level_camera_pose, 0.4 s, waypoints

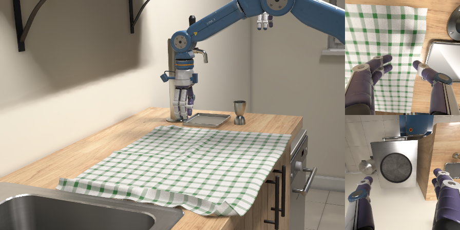R 374 114 1961, 0 100 0, -41 0 -91, 126, tips 0 -75 146, 12 74 147, -12 74 147. L 31 365 1535, 0 100 -2, 39 2 92, 44, tips 0 31 146, 12 -30 147, -12 -30 147. Camera 1340, -1 23 97, 100 4 0
R594528740500600500459500409126t500500500i500500500m500500500 L508591634500600498539502592044t500500500i500500500m500500500

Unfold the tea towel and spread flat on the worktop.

L507592638499600499541501591044
